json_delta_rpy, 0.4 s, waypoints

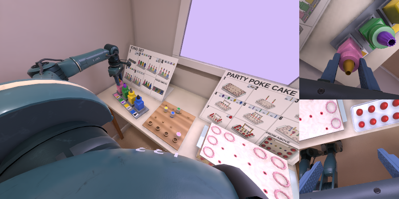R 300 -361 293, 0 0 -100, 0 -100 0, 110. L 414 567 117, 0 1 -100, -90 -43 0, 37. Base. Head 38 46. Camera 92 49 533, 55 43 -72, 62 -79 0

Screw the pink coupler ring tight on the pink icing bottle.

{"right": {"position": {"x": 0.1, "y": 0.0, "z": 0.0}}, "left": {"position": {"x": -0.3, "y": 0.4, "z": -0.9}, "rotation": {"roll": -0.1, "pitch": 0.2, "yaw": -30.2}, "grip": 0.29}, "base": {"forward": 0.1, "left": -0.2, "turn_left": 0.0}, "head": {"pan": -0.1, "tilt": 0.0}}
